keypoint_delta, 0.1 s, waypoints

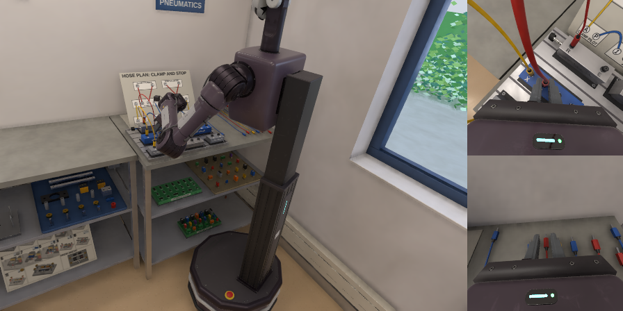R -35 724 1909, -48 58 66, 81 0 59, 22. L -300 687 1334, -54 82 19, 33 1 94, 12. Base. Camera 1612, 7 51 86, 99 -14 0

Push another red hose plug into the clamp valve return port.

R500500500500500500500500500 L500504499496499491504499514 B500500500
